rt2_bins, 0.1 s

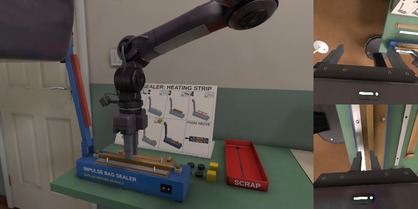R 346 -100 101, 0 0 -100, 100 -1 0, 20. L 494 289 402, 0 0 -100, 0 -100 0, 110. Base. Camera -130 -349 341, 92 33 -18, 34 -94 0

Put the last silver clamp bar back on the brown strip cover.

0 143 128 128 128 128 128 197 128 128 128 128 128 128 0 128 128 128
